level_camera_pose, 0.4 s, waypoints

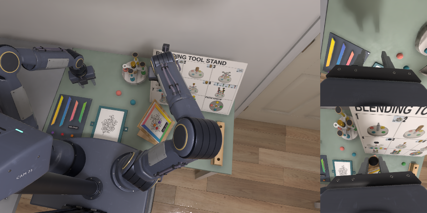R 16 846 460, 1 97 25, 100 0 -3, 28. L -358 1011 523, 0 100 0, 96 0 28, 48. Base. Camera 1105, 0 93 37, 100 0 0
R504712365501597525600500497028 L410753381500600500596500528048 B500500500

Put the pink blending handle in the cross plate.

R472711389498597526600500507024
